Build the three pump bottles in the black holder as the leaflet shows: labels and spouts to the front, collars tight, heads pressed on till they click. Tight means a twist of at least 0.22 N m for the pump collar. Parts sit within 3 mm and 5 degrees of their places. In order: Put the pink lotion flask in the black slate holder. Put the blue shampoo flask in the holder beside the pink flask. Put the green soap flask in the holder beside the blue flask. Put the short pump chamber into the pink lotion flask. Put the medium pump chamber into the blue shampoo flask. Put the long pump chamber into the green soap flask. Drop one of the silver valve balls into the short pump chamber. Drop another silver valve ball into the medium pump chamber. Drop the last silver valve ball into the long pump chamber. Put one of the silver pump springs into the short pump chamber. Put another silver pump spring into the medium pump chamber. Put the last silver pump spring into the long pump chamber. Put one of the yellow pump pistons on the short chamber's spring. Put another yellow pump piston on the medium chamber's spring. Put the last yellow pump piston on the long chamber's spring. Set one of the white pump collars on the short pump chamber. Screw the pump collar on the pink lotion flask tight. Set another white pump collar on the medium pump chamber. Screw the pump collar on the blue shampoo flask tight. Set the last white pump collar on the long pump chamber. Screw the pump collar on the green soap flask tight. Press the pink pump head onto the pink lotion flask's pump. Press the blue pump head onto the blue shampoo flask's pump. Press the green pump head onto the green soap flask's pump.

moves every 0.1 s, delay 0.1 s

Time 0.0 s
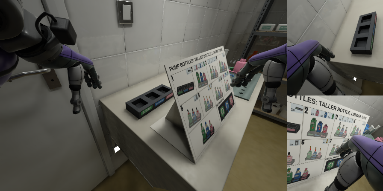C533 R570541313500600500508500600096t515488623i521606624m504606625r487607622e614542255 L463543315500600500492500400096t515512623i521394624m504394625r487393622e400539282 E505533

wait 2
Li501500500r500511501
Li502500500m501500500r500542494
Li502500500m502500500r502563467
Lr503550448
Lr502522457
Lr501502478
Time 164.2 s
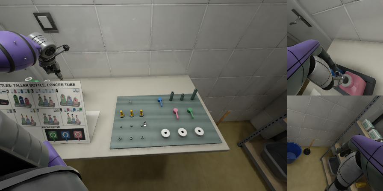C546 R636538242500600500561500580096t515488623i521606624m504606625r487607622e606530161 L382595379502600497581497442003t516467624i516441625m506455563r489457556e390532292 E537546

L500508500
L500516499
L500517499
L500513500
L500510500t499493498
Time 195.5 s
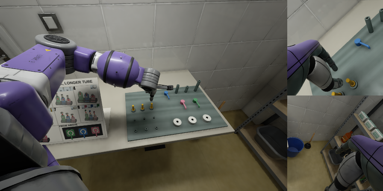C546 R636538242500600500561500580096t515488623i521606624m504606625r487607622e606530162 L511613357500600500492500400010t515471624i516435625m506457574r490460566e437540330 E537546

hold
hold
L499509500
L499519500500501501500
L500522500
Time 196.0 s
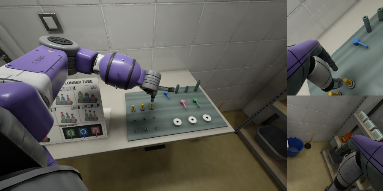C546 R636538242500600500561500580096t515488623i521606624m504606625r487607622e606530162 L512616356500600500492500400010t515471624i516435625m506457574r490460566e439541330 E537546

L500521500
L500519500
L500518499t500497500i500503500e505506501
L500516500t500495500i500505500e505504501
L500512500t500495500i500505500
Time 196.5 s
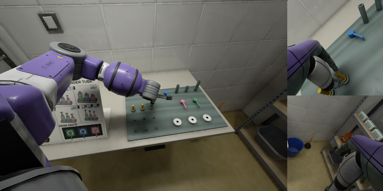C546 R636538242500600500561500580096t515488623i521606624m504606625r487607622e606530162 L512625356499600500491500400009t515470624i516436626m506457574r490460566e441545330 E537546

L500507500t500495500i500505500
Lt500496500i501505500
Lt500496500i501506500
L500500500t500497499i500504499
Lt501493497i501507497m500500497r500500497
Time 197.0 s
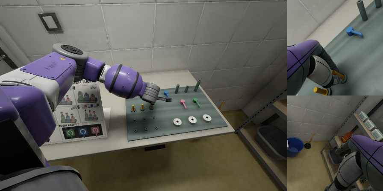C546 R636538242500600500561500580096t515488623i521606624m504606625r487607622e606530162 L513629356499600500491500400000t515465625i516442626m506457574r490460566e442547330 E537546

hold
Lt500491497i501508497m500500497r500500497
Lt500491498m500500497r500500497
L500499500m500500497r500500497
L500492500
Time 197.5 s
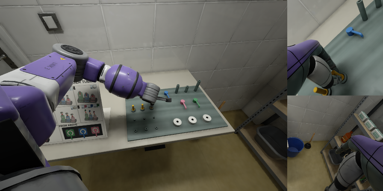C546 R636538242500600500561500580096t515488623i521606624m504606625r487607622e606530162 L512629356499600500491500400000t515464624i516443625m506456571r490460562e442547330 E537546

L500484500t501492498m500500497r500500497
L500482500
L500485500m500500497r500499498
L500491501
L500498500m500499498r500498499
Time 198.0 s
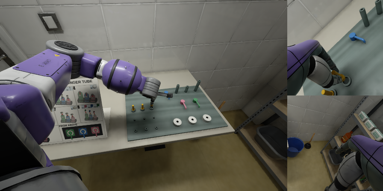C546 R636538242500600500561500580096t515488623i521606624m504606625r487607622e606530162 L513622356500600500491500400000t515464625i516443625m506456567r490459558e440544330 E537546

hold
hold
L487490505500498500500
L474480510500496500500
L462477514500494499500e466484490
L455478517500492499500
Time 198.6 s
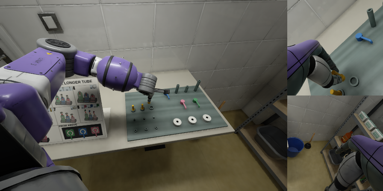C546 R636538242500600500560500580096t515488623i521606624m504606625r487607622e606530162 L507617358499600500494500400000t515464625i516443625m506455565r490457557e435542329 E537546

L453479517499491500500
L450479517499489501500
L451479516500489500500
L452479515500490500500
L450478514500490500500
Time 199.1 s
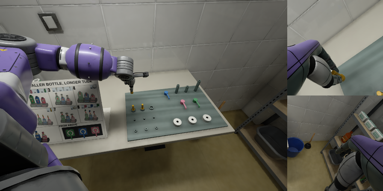C546 R636538242500600500560500580096t515488623i521606624m504606625r487607622e606530162 L484606366500600499510499401000t515464625i516443625m506455565r490457557e415535319 E537546

L450480513500489500500
L449482512500489500500
L448484512500489501500
L447490511499489501500
L446495510499489500500
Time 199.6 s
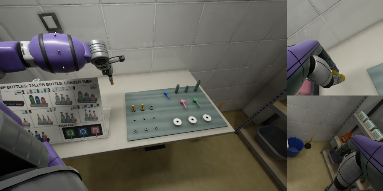C546 R636538242500600500561500580096t515488623i521606624m504606625r487607622e606530162 L453595374501600500532499405000t515464625i516443625m506455565r490457557e400533306 E537546

L446498508500489500500e485501480
Re500499500 L446500507501489500500e486502481
L445500506500489500500e488502482
L444500505500490500500e490501484
L445502503500491501500
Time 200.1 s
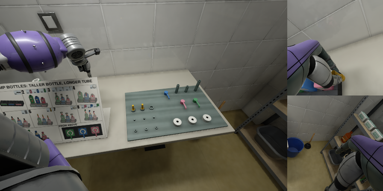C546 R636537242500600500561500580096t515488623i521606624m504606625r487607622e606529161 L423593379502600499551498414000t515464625i516443625m506455565r490457557e392533295 E537546

L447500503501492500500
L455500502500494500500
L464500501500496500500
L480500500
L494500500
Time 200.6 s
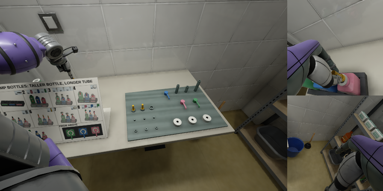C546 R636538242500600500561500580096t515488623i521606624m504606625r487607622e606529161 L397594380502600499562498421000t515464625i516443625m506455565r490457557e389533289 E537546

L500500500500499501500
hold
Lt502491497i501508498
L500501500
L500509500501501500500
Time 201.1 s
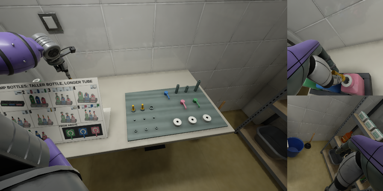C546 R636538242500600500561500580096t515488623i521606624m504606625r487607622e606529161 L395594380501600499563498422000t515464624i516442626m506455565r490457557e389533289 E537546

L500516501
L500516501
L501512500
L500509499t500493498
L500507500
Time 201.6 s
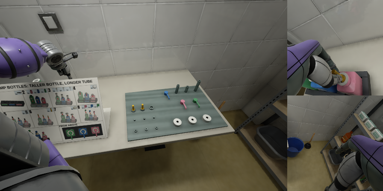C546 R636538242500600500561500580096t515488623i521606624m504606625r487607622e606529161 L395600380501600500562499422000t516463624i516442626m506455565r490457557e389533290 E537546

L500505500
hold
hold
hold
hold
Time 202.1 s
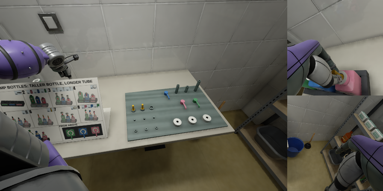C546 R636538242500600500561500580096t515488623i521606624m504606625r487607622e606529161 L395602380501600500562499422000t516463624i516442626m506455565r490457557e390533291 E537546

hold
L500500500t500497499i501504499
L500499500t500501500i500499500
L500498500
L500496500t500501500i499498500
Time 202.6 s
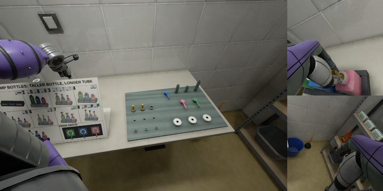C546 R636538242500600500561500580096t515488623i521606624m504606625r487607622e606529161 L395602380501600500562499422001t516464624i516441626m506455565r490457557e390533290 E537546

L500490500t500502500i499498500
L500486500t500503500i499497500e498503496
L500490500t500506500i500494500m500501503r500501504
Lt500504500i500496499m500501504r500501505
Lr500501505
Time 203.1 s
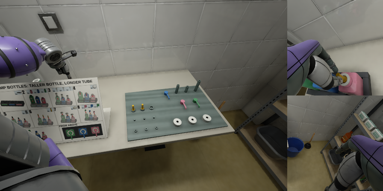C546 R636538242500600500561500580096t515488623i521606624m504606625r487607622e606529161 L395597380501600500562499422007t516468624i515437626m506455566r490458558e389533289 E537546

Lm500502504r500501505
L502498500t499501500m500501504
L510488498500502500500
L522479495500504500500m500500502
L535478491500506500500m500499502
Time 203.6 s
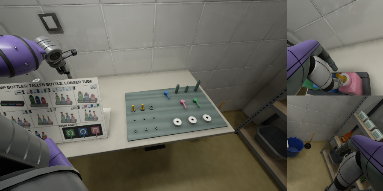C546 R636538242500600500561500580096t515488623i521606624m504606625r487607622e606529161 L396596380501600500562499421009t515471624i515435625m506457572r490459565e389533289 E537546

L546480488500509500500
L550482488499512500500
L550482488499513500500
L551481487500513500500e504502508
L551481487500513500500e505503510
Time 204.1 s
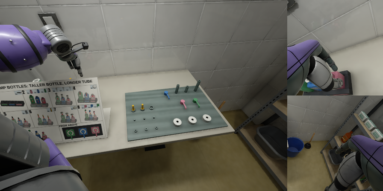C546 R636538242500600500561500580096t515488623i521606624m504606625r487607622e606529161 L421584374501600500546499411010t515471624i515435625m506457574r490459565e389532289 E537546

L551482488500514500500r500500501
L551486488499514500500
L551497488499514500500
L551508487500513499500
L548520488500512499500
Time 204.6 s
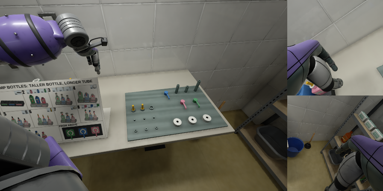C546 R636538242500600500561500580096t515488623i521606624m504606625r487607622e606529161 L449577367500600500522500402010t515471624i515435625m506456574r490459566e393532297 E537546

L544529489500512500500
L543533489500512500500
L542534489500511500500
L542534490500511500500
L542535490500511500500
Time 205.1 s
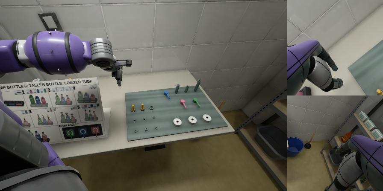C546 R636538242500600500561500580096t515488623i521606624m504606625r487607622e606529161 L473592360500600500500500400010t515471624i515435625m506456574r490459566e403533309 E537546

L542534489500509499500e530507525
L540533490500507499500
L535528492500506500500
L527523492500504500500
L515512496
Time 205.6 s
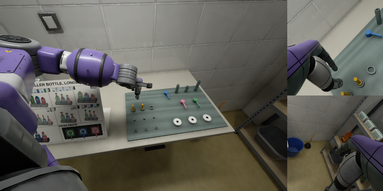C546 R636538242500600500561500580096t515488623i521606624m504606625r487607622e606529161 L493608355500600500485500401010t515471624i515435625m506456574r490459566e419538322 E537546

L504503499
hold
hold
L500509500
L500518500
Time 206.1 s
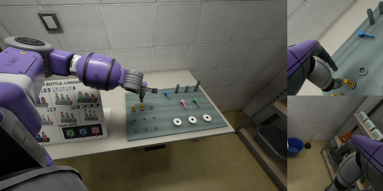C546 R636538242500600500561500580096t515488623i521606624m504606625r487607622e606529161 L499612354500600500482500402010t515471624i515435625m506456574r490459566e423539324 E537546

L499521500
L499521500
L500520499
L500519500t500497500i500502500
L500516500t500495500i500504500
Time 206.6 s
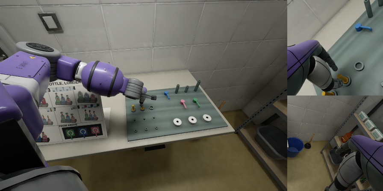C546 R636538242500600500561500580096t515488623i521606624m504606625r487607622e606529161 L499623354500600500482500402010t515471624i515435625m506456574r490459566e425544324 E537546

L500512500t500495500i500504500
L500507500t500495500i500504500
L500502500t500495500i500504500
Lt500495500i500504500
L500500500500501500500t500499500
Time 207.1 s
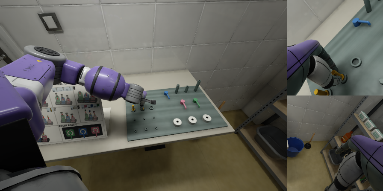C546 R636538242500600500561500580096t515488623i521606624m504606625r487607622e606529161 L499629354500600500482500402001t515465625i516440625m506456574r490459566e427546325 E537546

Lt501496498i501504498r500500499
Lt501493497i501507497m500500497r500500497
Li501506498
Lt500493498m500500497r500500497
L500499500i501507498m500500497r500500497
